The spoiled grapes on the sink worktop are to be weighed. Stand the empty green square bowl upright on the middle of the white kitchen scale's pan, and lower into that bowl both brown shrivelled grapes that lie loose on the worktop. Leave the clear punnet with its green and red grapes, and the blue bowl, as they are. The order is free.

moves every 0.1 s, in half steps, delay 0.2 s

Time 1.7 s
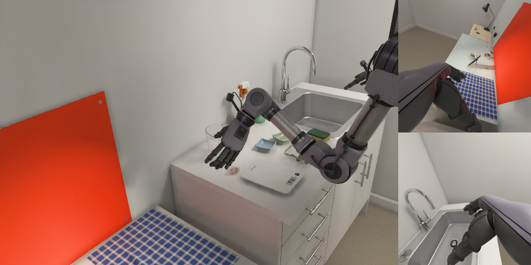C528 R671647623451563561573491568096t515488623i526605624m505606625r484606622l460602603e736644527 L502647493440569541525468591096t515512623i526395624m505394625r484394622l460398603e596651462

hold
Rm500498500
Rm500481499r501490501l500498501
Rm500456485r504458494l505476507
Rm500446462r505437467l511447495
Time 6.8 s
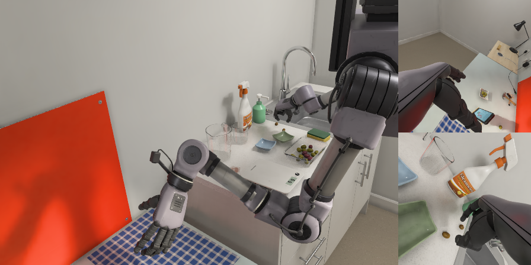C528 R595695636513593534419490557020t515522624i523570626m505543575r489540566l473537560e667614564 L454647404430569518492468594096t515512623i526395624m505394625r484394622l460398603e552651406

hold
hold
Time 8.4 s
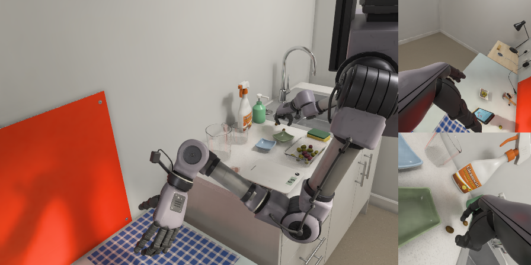C528 R597703639515592536417492554020t515522624i523570626m505543575r489540566l473538560e663623559 L454647404430569518492468594096t515512623i526395624m505394625r484394622l460398603e552651406

R500520500
R500512500
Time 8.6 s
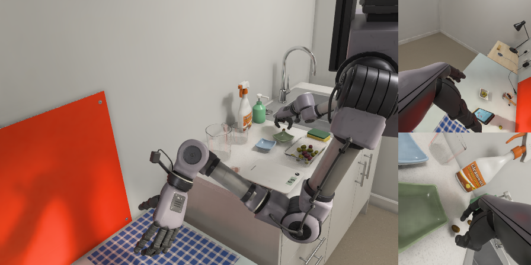C528 R597707638515592536417492554020t515522624i523570626m505543575r489540566l473538560e660627557 L454647404430569518492468594096t515512623i526395624m505394625r484394622l460398603e552651406

R500506500
R500504500
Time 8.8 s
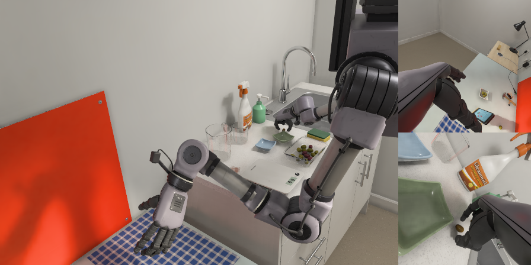C528 R597710638515592536417492555020t515522624i523570626m505543575r489540566l473538560e659629556 L454647404430569518492468594096t515512623i526395624m505394625r484394622l460398603e552651406

hold
Rt501501500
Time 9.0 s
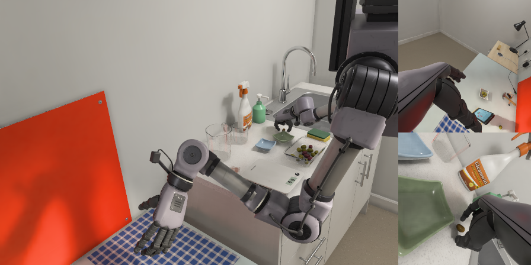C528 R597710638515592536416492554021t515521624i523570626m505543575r489540566l473538560e658629555 L454647404430569518492468594096t515512623i526395624m505394625r484394622l460398603e552651406

hold
Rt501502500i500498500
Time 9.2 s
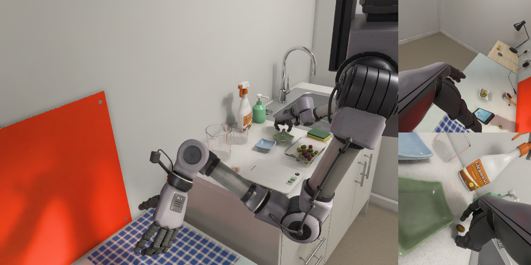C528 R597710638515592536416492554021t514521624i523570626m505543575r489540566l473538560e658629555 L454647404430569518492468594096t515512623i526395624m505394625r484394622l460398603e552651406

Rt501505500i500495500
Ri500495500
Ri500495500
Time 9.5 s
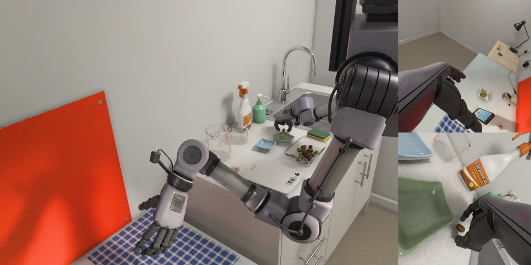C528 R597710638515592536416492554020t514521624i522569626m505543575r489540566l473538560e658629555 L454647404430569518492468594096t515512623i526395624m505394625r484394622l460398603e552651406

R500504500501500502500t501505500i500495500
Ri500494500
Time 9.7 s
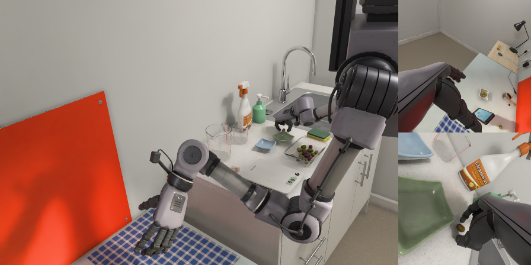C528 R597710638515592536416492554016t514523624i522566626m505543575r489540566l473538560e658629555 L454647404430569518492468594096t515512623i526395624m505394625r484394622l460398603e552651406

Rt501505500i500494500
Rt500505500i499493499
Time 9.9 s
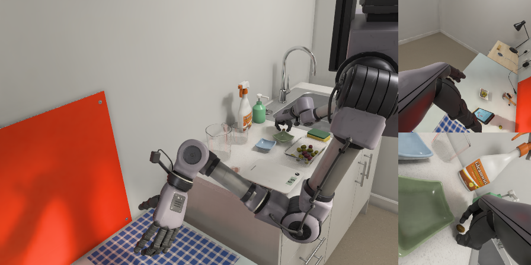C528 R597710638515592537416492554013t514526624i522564626m505543575r489540566l473538560e658629555 L454647404430569518492468594096t515512623i526395624m505394625r484394622l460398603e552651406

Rt500504500i499492499
Rt500504500i499493499
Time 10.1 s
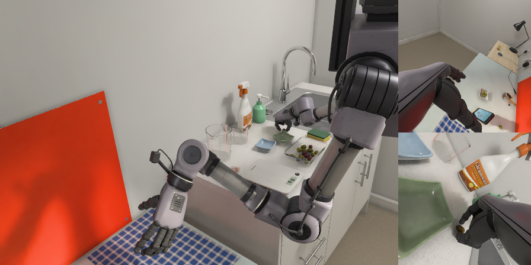C528 R596710638514592537416491554009t515529624i522561626m505543575r489540566l473538560e658629555 L454647404430569518492468594096t515512623i526395624m505394625r484394622l460398603e552651406

Rt500504500i499493499
Rt501503499i500495498m500500499r500500499
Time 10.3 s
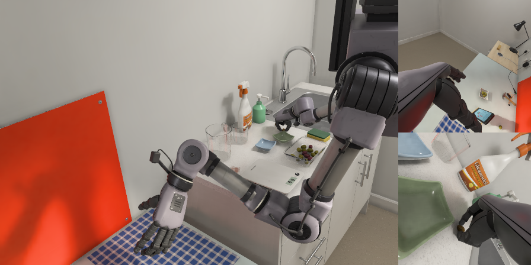C528 R596710638514592537416491554005t515531624i521558626m505543575r489540566l473538560e658629555 L454647404430569518492468594096t515512623i526395624m505394625r484394622l460398603e552651406

Rt501507498i499491497m500500498r500500498l500500498
Rt502511497i499488495m500500497r500500497
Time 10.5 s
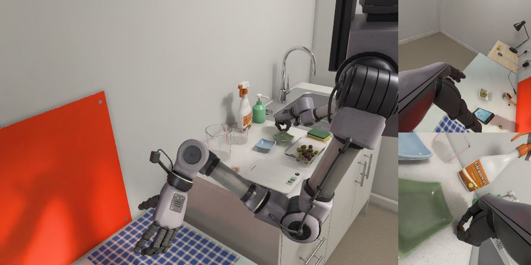C528 R596710638514592537416491554004t514532625i521557627m505543575r489540566l473538560e658629555 L454647404430569518492468594096t515512623i526395624m505394625r484394622l460398603e552651406

Rt501511497m500500497r500500497l500500497
Rt502512497i499487495m500500497r500500497
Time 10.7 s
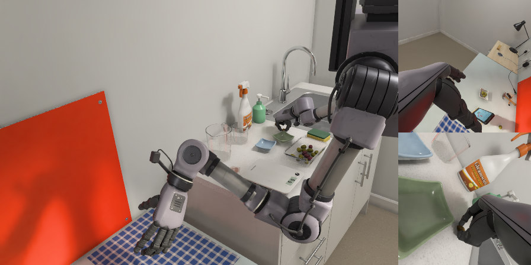C528 R596710638514592537416491554003t515532624i521556626m505543573r489540565l473538559e658629555 L454647404430569518492468594096t515512623i526395624m505394625r484394622l460398603e552651406

Rm500500497r500500497l500500498
Rm500500497r500500497l500500498
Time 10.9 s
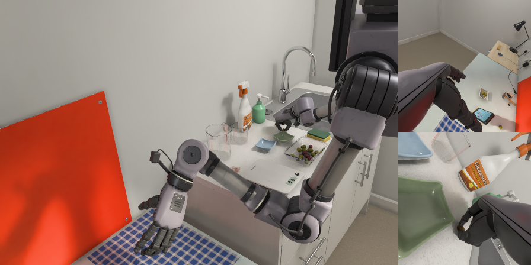C528 R596710638514592537416491554002t514533624i521555626m505543571r489540563l473538557e658629555 L454647404430569518492468594096t515512623i526395624m505394625r484394622l460398603e552651406

R504490499m500500497r500500497l500500498
R504470499
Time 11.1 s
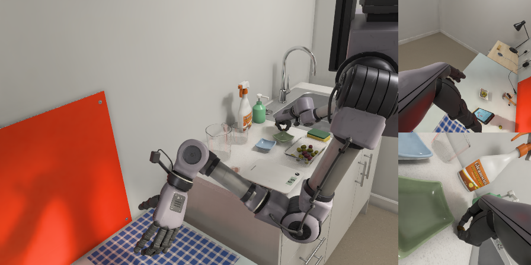C528 R596710638514592537416491554002t514533624i521555626m505543569r489540561l473538556e658629555 L454647404430569518492468594096t515512623i526395624m505394625r484394622l460398603e552651406

R499442493500496500500t502509497i499490496m500500497r500501497l500501498
R497422479497492500500t502505499i499494498m500500497r500501498l500501498
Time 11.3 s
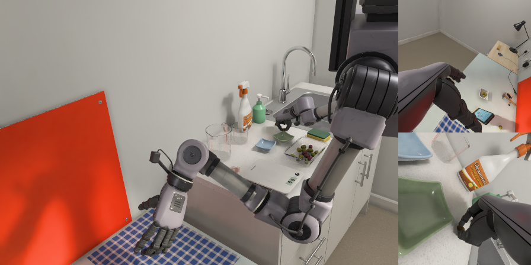C528 R597709638514592537417492554002t514533624i521555626m505543567r489540559l473538554e659629556 L454647404430569518492468594096t515512623i526395624m505394625r484394622l460398603e552651406

R489438451497490500500t503506499m500501498r500502499
R480466425497488500500t503508498i499492497m500501500l500501499
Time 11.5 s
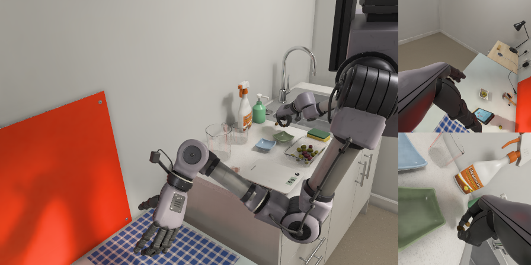C528 R597701637514592537415491553002t514533624i521555626m505544566r488541557l473539553e663623559 L454647404430569518492468594096t515512623i526395624m505394625r484394622l460398603e552651406

R478490416496490501500t502509497i499491496m500501500
R481504426497492503500t502510497i499489496m500501499l500501499
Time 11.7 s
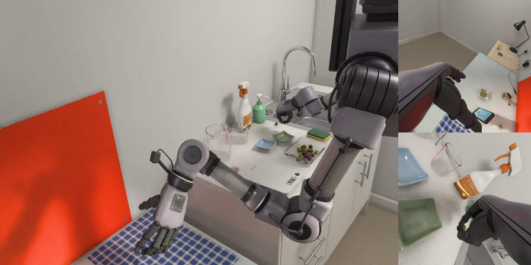C528 R595695631512592537413492549003t514532625i521556626m505544564r488542557l473539552e669613563 L454647404430569518492468594096t515512623i526395624m505394625r484394622l460398603e552651406

R485512446498494501500t502511497i499489496r500501499
R492518470497494500500t502509498i499491497m500500499
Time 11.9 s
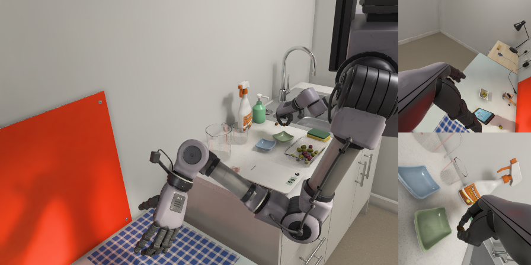C528 R593694622511593536412492546003t514532624i521555626m505545564r488542557l472540552e672610563 L454647404430569518492468594096t515512623i526395624m505394625r484394622l460398603e552651406

R495514488t502506498i500495498
R499508496m500499502r500499502l500499501
